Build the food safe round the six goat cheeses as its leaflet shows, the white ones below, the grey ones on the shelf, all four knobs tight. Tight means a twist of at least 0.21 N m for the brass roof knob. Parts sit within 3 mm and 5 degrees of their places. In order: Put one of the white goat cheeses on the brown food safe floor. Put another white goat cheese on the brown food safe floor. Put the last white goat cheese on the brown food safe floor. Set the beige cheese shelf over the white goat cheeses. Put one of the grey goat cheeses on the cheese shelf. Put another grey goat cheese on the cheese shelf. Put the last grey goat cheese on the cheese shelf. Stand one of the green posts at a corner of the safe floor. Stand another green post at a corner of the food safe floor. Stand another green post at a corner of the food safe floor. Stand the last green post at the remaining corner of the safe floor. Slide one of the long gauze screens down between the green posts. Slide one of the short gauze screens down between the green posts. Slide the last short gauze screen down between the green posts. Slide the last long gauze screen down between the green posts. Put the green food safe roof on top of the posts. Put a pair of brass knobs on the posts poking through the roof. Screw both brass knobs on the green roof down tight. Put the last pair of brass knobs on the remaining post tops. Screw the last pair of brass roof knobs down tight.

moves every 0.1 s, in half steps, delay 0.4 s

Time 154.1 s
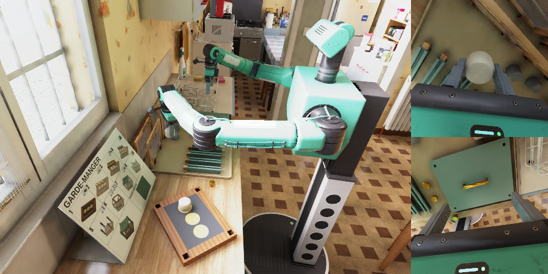C534 R511650595500600499517501599110e583634641 L462675519500600500458500591049e507621436

B500500503
B500500512
B500500525
B500500539
L501498494 B500500551
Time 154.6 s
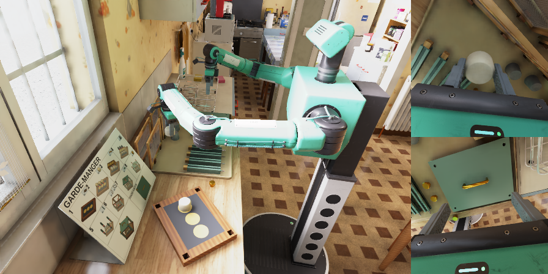C534 R511650595500600499517501599110e583634641 L462674518500600500457500591049e507620436

B500500561
B500500568
B500500575
B500500577
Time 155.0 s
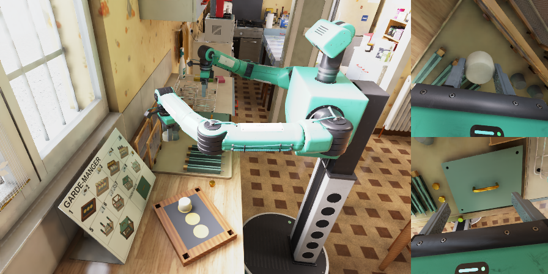C534 R502650584500600499509501600110e573634637 L460674504500600500450500587049e511620428

B500500577
B500500576
B500500570
B500500563
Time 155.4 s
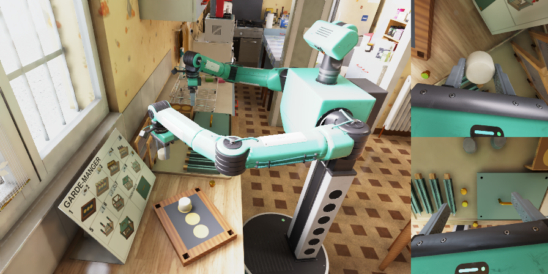C534 R486650555500600499488501599110e545634622 L461674468500600500433500575049e525620405

B500500553
B500500542
B500500527
B500500513
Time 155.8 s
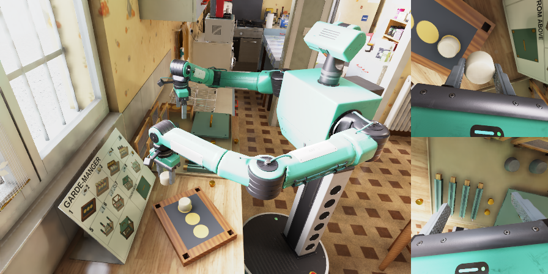C534 R475650522500600500467500594110e519634599 L469674431500600500419500559049e546620383

hold
hold
hold
hold
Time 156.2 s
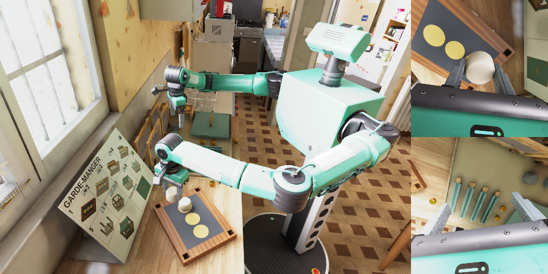C534 R473650504500600500457500590110e505634583 L477674413500600500413500550049e561620372

hold
L513504497500496500500
L524514498500490500500
L543528496500484500500
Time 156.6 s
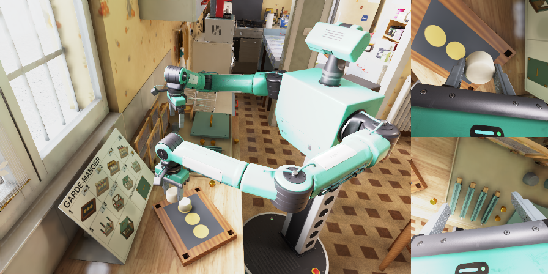C534 R473650504500600499457501590110e505634583 L477674413500600500413500549049e561620372

L556538493500478500500
L565544491500474500500
L560540492500474500500
L547532495502480499500
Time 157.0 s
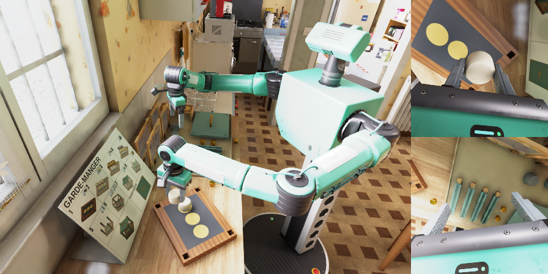C534 R473650504500600499457501590110e505634583 L479676413500600500411500545049e562621370

L532520497502486499500
L517510499
L507500499
hold
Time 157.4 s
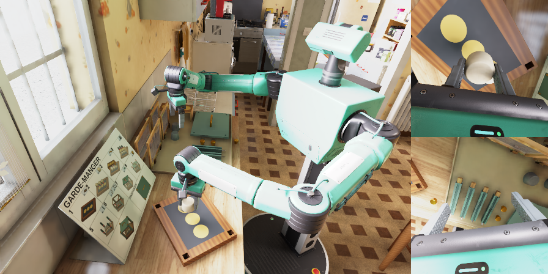C534 R473650504500600500457501590110e505634583 L491685411500600500404500529049e570626361

hold
L503504497
L503514497500500503500
L503528497
L503534500
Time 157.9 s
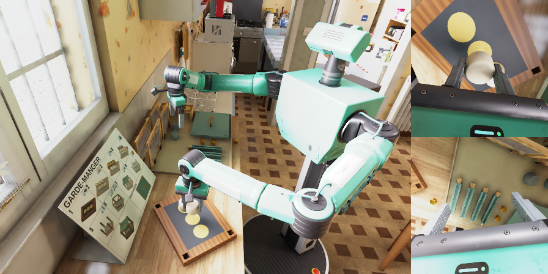C534 R473650504500600500457501590110e505634583 L494687411501600500403500524049e572627359

L503536500498500501500
L503532500
L504524499
L504518499
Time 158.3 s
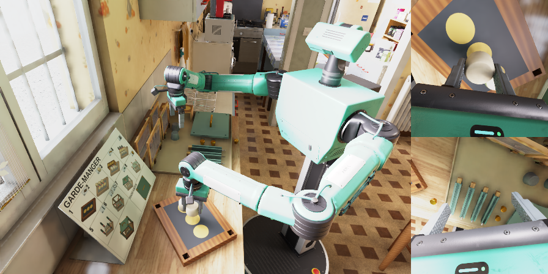C534 R473650504500600500457501590110e505634583 L494691411500600500403499524049e572630359

L503512497
L502506499
hold
L503502500500500500514
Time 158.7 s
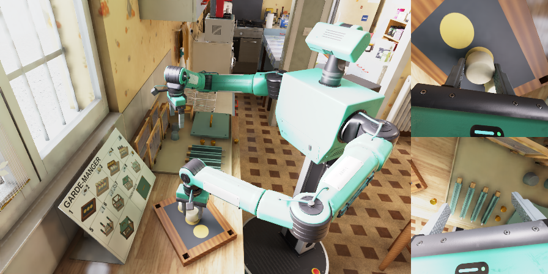C534 R473650504500600500457501590110e505634583 L494698411499600500403499525049e572632360

hold
hold
hold
L503496497
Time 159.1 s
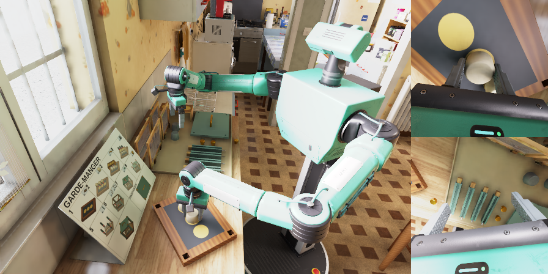C534 R473650504500600500457501590110e505634583 L494699411499600500403499525049e572633360

hold
hold
hold
R495494512500504500460e502488509 L503490500
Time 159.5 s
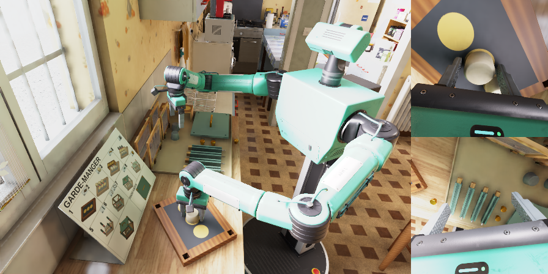C534 R473650504500600500457501590110e505634583 L494700411499600500403499525063e572634360

R486490530501506502460e506466523 L503480500
R474482553501512502464e516446544 L506462498
R462476573500518503500e524438555 L511446494
R447472596500522503500e530442556 L524430485
R441472608500524503500e532458551 L542422476
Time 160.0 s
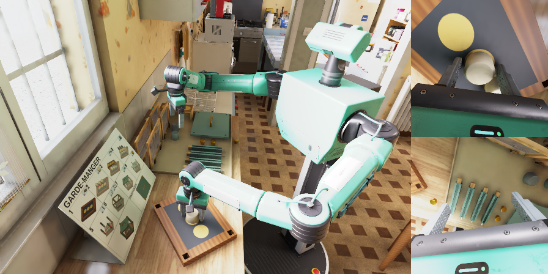C534 R472650505500600500458501591104e505633584 L494699411499600500403499525063e572633360

R437476616501526502500 L562422459
R435482616501528502500 L579422448
R433490614501528504500 L588424440
R435498616501528504500 L595426440
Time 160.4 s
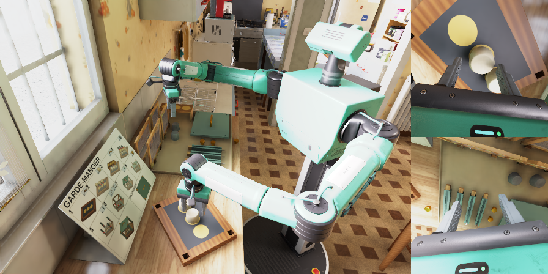C534 R463646520499600500469500595068e511621595 L496689410499600500403499524063e574628357

R439508615501526504500 L595428440
R440520609503526503500 L595428440
R441540605503528503500 L597426438e593466455
R445558594501528504500e498496501 L596428437e596466460
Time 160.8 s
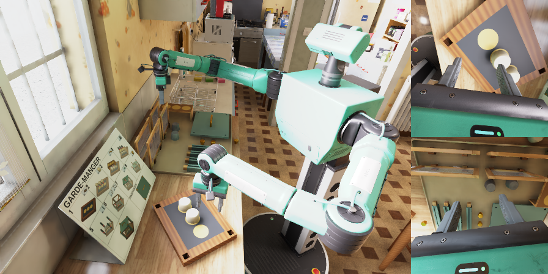C534 R449642544498600500489500599068e517617603 L511673400498600500403499524063e587621344

R450574590502526506500e497518497 L596428437
R453588585502526506500e492534491 L597430438
R457582574501524504500e487526485 L585436446
R465568562501520504500 L571446454
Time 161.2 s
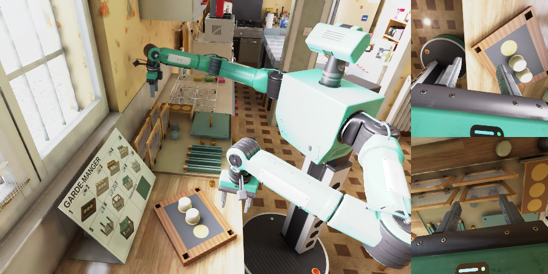C534 R435647568497600501508499600068e519617606 L531658387498600499403499525063e607614333

R476550543501514504500 L553462467
R483534527501510502500 L537474475
R492516512 L518486488
L506494495502500499500
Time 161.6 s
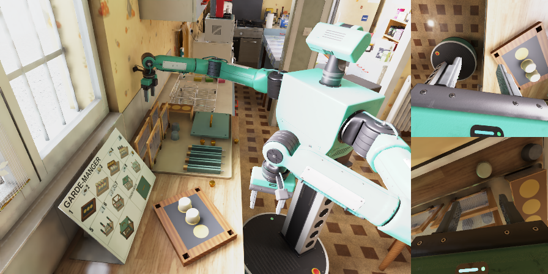C534 R425664587495600502527500596068e519621606 L549643375498600500403499525063e628609327

hold
L504500499
hold
hold
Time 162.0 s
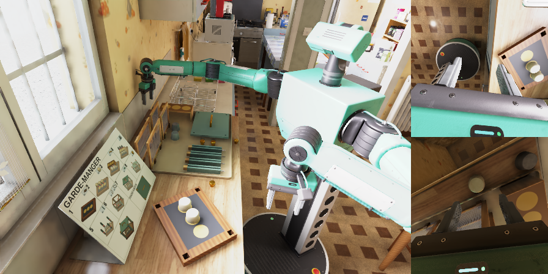C534 R421672594494600502535500594068e517623603 L557637370499600500403499525063e636608326

R505496496
R506496495 L504500499
R505496496
hold
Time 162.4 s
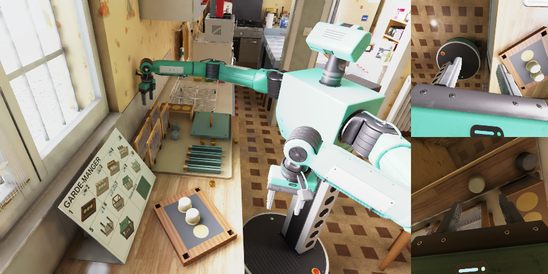C534 R421672594494600503535500594068e517623603 L557637370499600500403499524063e637608326

hold
hold
R505508496500498500500
R508520494499494498500
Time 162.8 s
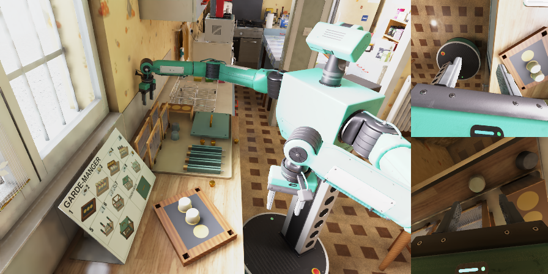C534 R421672593494600503535500594068e517623604 L557637370499600500403499524063e637608326

R512540493498490494500
R512556490496486493500
R510566490498486494500
R503564495499488496500
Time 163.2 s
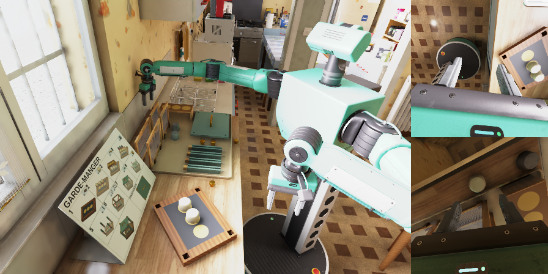C534 R421673592494600503534500594068e517623604 L557637370499600500403499524063e637608326

R499558498
R494554499499498498500
R496550501
R497544503
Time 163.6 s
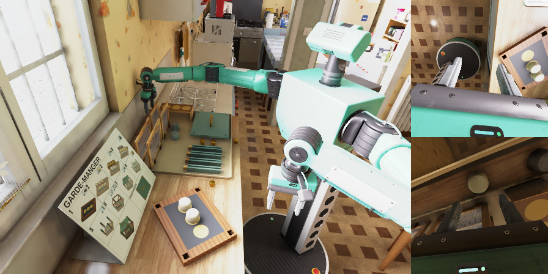C534 R422686591498600501525500597068e517627603 L557637370499600500403499524063e637608326

R498536501
R500528500
R503520497
R504510499
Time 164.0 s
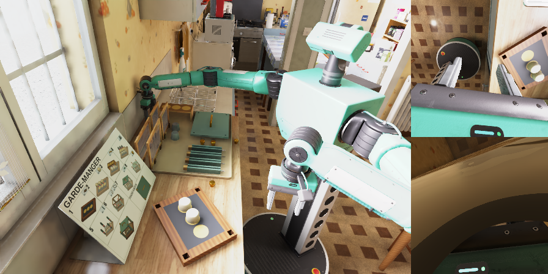C534 R421698591500600500523500597068e514631599 L557637370499600500403499524063e637608326

R503502500
hold
hold
hold
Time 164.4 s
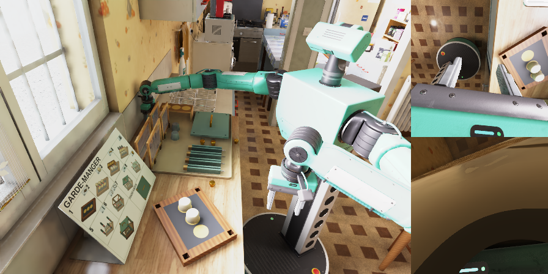C534 R421704591500600500523500597068e513634596 L557637370499600500403499524063e637608326

R503498500500500500495
hold
R504498499500500500495
hold
R504496499500500500495
R502496499
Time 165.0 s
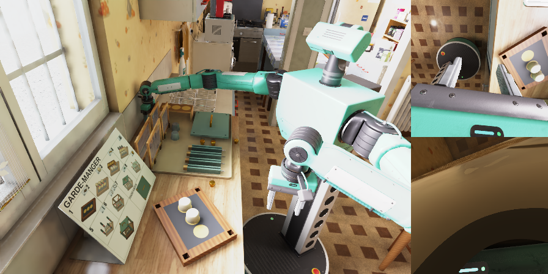C534 R420704591500600500523500597063e513634596 L557637370499600500403499524063e637608326

R502496499500500500495
hold
R503498500501500502495
hold
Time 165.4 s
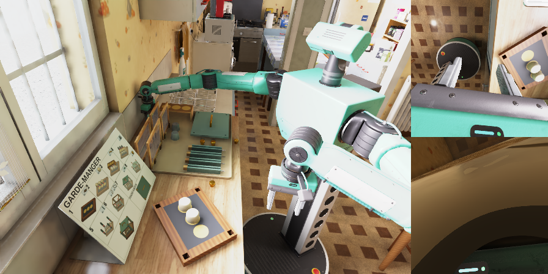C534 R421704591500600500523500597053e513634596 L557637370499600500403499524063e637608326

R503492500
R503484500
R504468499
R507450496500498500500
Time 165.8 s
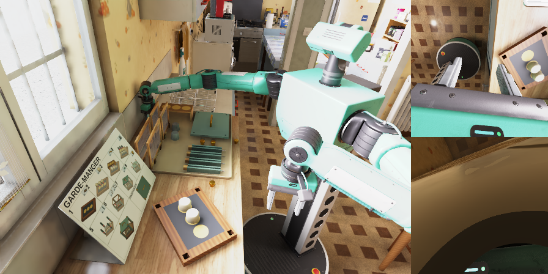C534 R420704591500600500523500597050e513634596 L557637370499600500403499524063e637608326

R512432495
R517420496
R516426497
R512444498
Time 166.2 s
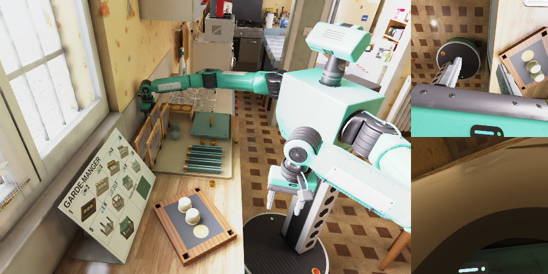C534 R421701591500600500523500597049e514633597 L557637370499600500403499524063e637608326

R506466495
R503486497
hold
hold
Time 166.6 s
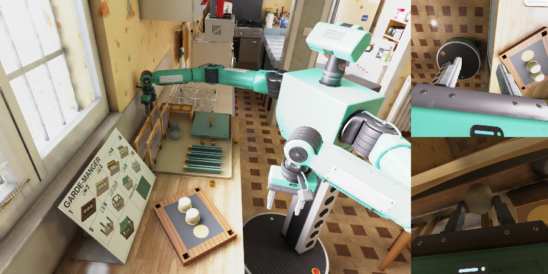C534 R423687591499600500522500598049e517628602 L558637370499600500403499524063e637608326

hold
hold
R504480499
R503462500
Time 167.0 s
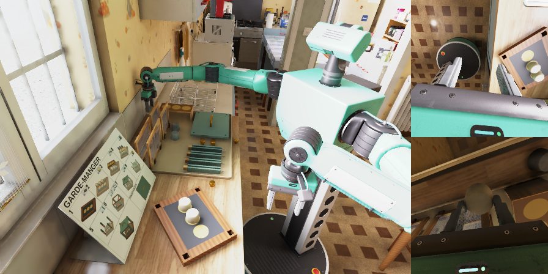C534 R423683590500600500522500598049e517627602 L557637370499600500403499524063e637608326

R502434499
R503410497
R503386497
R505374496
R507374486
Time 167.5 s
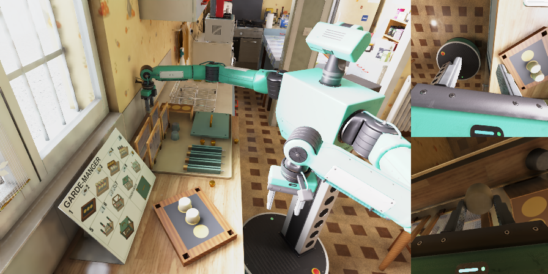C534 R423680591500600500522500598049e517626603 L557637370499600500403499524063e637608326

R512388474500502500500
R520416452
R531440428
R542468403
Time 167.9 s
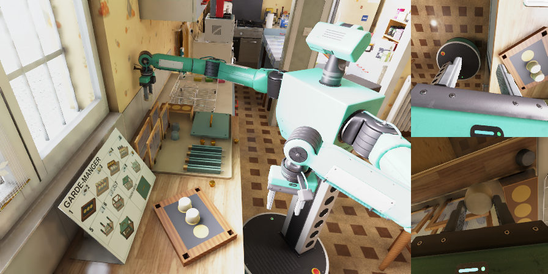C534 R424654590499600500522500598049e515617601 L557637370499600500403499524063e637608326

R549486387499500498500
R553496376
R555498375e487506485
R555500375e485492481 Le496500501
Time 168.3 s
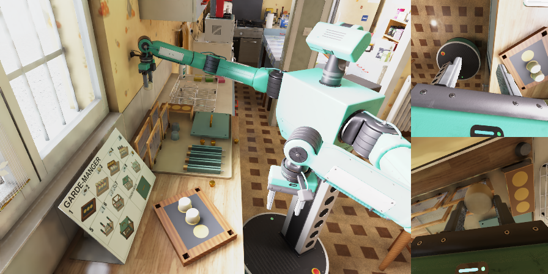C534 R427639581499600500523500597049e514614601 L557637370499600500403499524063e637608326

R554498373e480488472
R554498373e476488465
R554500373e473484460 Le496498501
R555502375e472482456 L503500500
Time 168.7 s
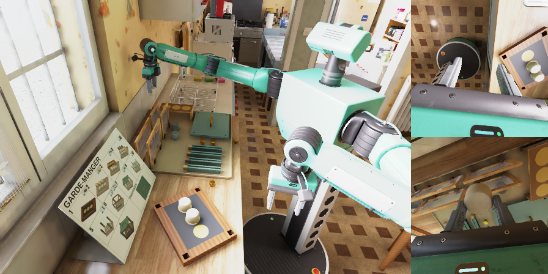C534 R437638556500600501523499597049e514616600 L557637370499600500403499524063e637608326

R555500375e468474446
R554498373e466482440
R554498373e462490425
R553498376e465478423
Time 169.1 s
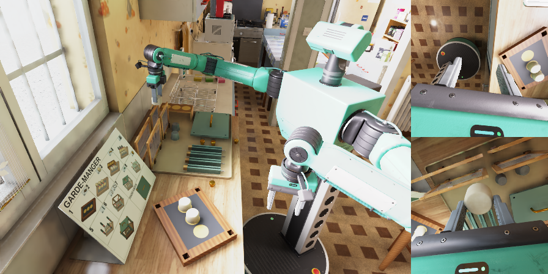C534 R450638527500600501523499597049e508612592 L557638370499600500403499524063e637607326

R555502375e469476422
R553494376e470476413
R555498377e472486406
R555500377
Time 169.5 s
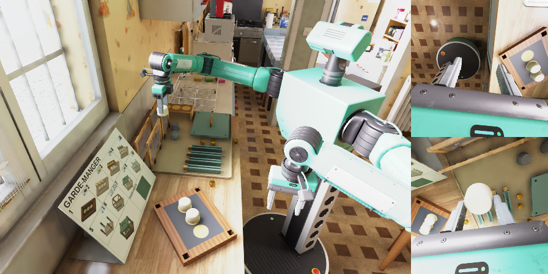C534 R461638500500600501523499597049e501608578 L558638370499600500403499524063e637608326

R550506381
R550518384
R549534390
R546552395
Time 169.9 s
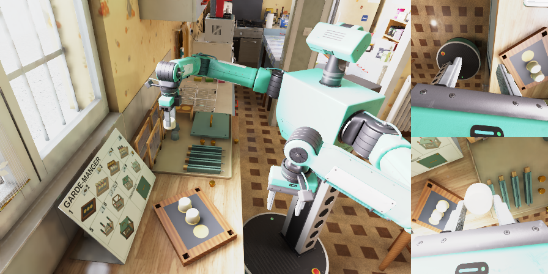C534 R472638474500600501523499597049e495603559 L558638369499600500403499524063e637608326

R544564399497502500500
R542572403
R543576405
R544578402
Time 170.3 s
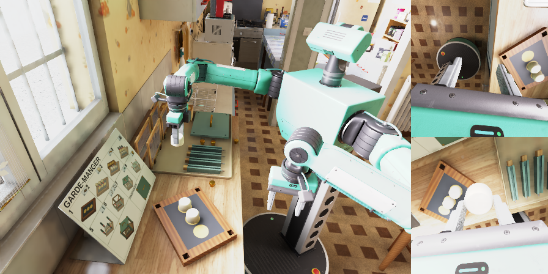C534 R481642452500600501523499597049e493604543 L558638369499600500403499524063e637608326

R542578403
R541578405
R542578406
R538570414
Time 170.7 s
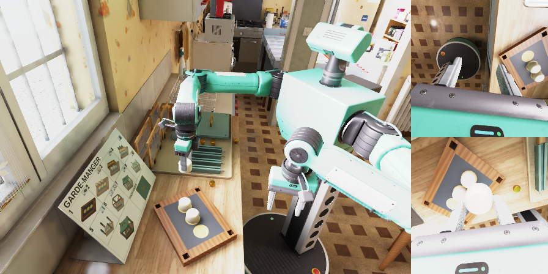C534 R491659428501600501524499597049e494613518 L558638369499600500403499524063e637608326

R533558429
R522542451
R513526469
R505512488
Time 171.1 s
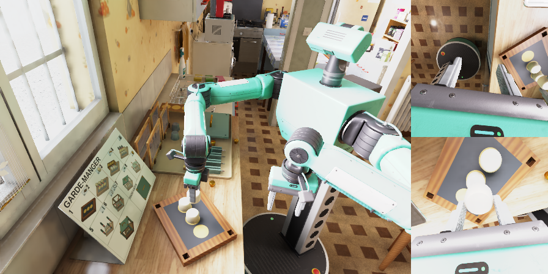C534 R498674410501600501524499597049e499620503 L558638369499600500403499524063e637608326

hold
hold
hold
hold
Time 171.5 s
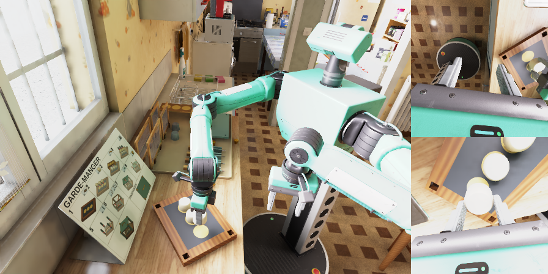C534 R504684397501600500524500597049e505625491 L558638369499600500403499524063e637608326

R501496504
R501498507
R501498507
hold
hold
